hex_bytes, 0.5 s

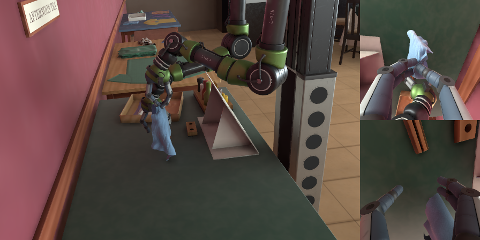R -143 651 1319, 14 99 -1, 99 -14 -7, 70, tips 0 -44 145, 12 43 147, -12 43 147. L -117 483 1185, -8 100 -1, -99 -8 -10, 0, tips 0 0 143, 12 -13 146, -12 -19 145. Base. Camera 743, -3 42 90, 100 7 0

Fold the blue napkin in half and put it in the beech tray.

8008008008008008007178008008008008008008008008007D77D46007DF803800FFF800800800800800800800800800800800800
